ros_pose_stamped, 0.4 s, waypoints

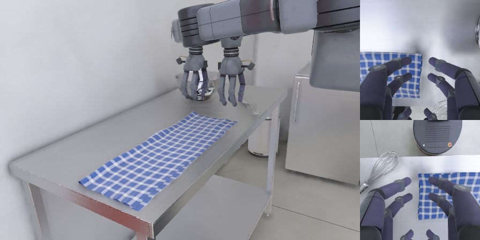R 452 -220 98, -5 0 -100, 0 100 0, 39, tips 22 -29 176, 22 29 176, -22 30 176, -22 -29 175. L 631 -223 101, 5 0 -100, 0 -100 0, 39, tips 22 29 176, 22 -29 175, -22 -29 176, -22 29 176. Camera 16 858 453, 51 -78 -35, -85 -53 -4
right_pose: {position: {x: 0.4523, y: -0.2198, z: 0.0984}, orientation: {x: 0.001, y: -1.000, z: 0.000, w: 0.026}}
right_gripper: {position: 0.0395}
right_thumb: {thumb_x: 0.0221, thumb_y: -0.0293, thumb_z: 0.1757}
right_index: {index_x: 0.0221, index_y: 0.0294, index_z: 0.1760}
right_middle: {middle_x: -0.0221, middle_y: 0.0299, middle_z: 0.1761}
right_ring: {ring_x: -0.0221, ring_y: -0.0289, ring_z: 0.1755}
left_pose: {position: {x: 0.6313, y: -0.2234, z: 0.1006}, orientation: {x: -1.000, y: 0.002, z: -0.024, w: 0.000}}
left_gripper: {position: 0.0393}
left_thumb: {thumb_x: 0.0221, thumb_y: 0.0293, thumb_z: 0.1758}
left_index: {index_x: 0.0221, index_y: -0.0292, index_z: 0.1755}
left_middle: {middle_x: -0.0221, middle_y: -0.0295, middle_z: 0.1759}
left_ring: {ring_x: -0.0221, ring_y: 0.0294, ring_z: 0.1757}

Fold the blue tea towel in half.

right_pose: {position: {x: 0.4410, y: -0.1776, z: 0.0422}, orientation: {x: 0.002, y: -1.000, z: -0.001, w: 0.026}}
right_gripper: {position: 0.0399}
right_thumb: {thumb_x: 0.0221, thumb_y: -0.0294, thumb_z: 0.1758}
right_index: {index_x: 0.0221, index_y: 0.0291, index_z: 0.1756}
right_middle: {middle_x: -0.0221, middle_y: 0.0300, middle_z: 0.1755}
right_ring: {ring_x: -0.0221, ring_y: -0.0293, ring_z: 0.1755}
left_pose: {position: {x: 0.6464, y: -0.1821, z: 0.0413}, orientation: {x: -1.000, y: 0.001, z: -0.024, w: 0.000}}
left_gripper: {position: 0.0398}
left_thumb: {thumb_x: 0.0221, thumb_y: 0.0294, thumb_z: 0.1756}
left_index: {index_x: 0.0221, index_y: -0.0296, index_z: 0.1755}
left_middle: {middle_x: -0.0221, middle_y: -0.0296, middle_z: 0.1755}
left_ring: {ring_x: -0.0221, ring_y: 0.0301, ring_z: 0.1754}
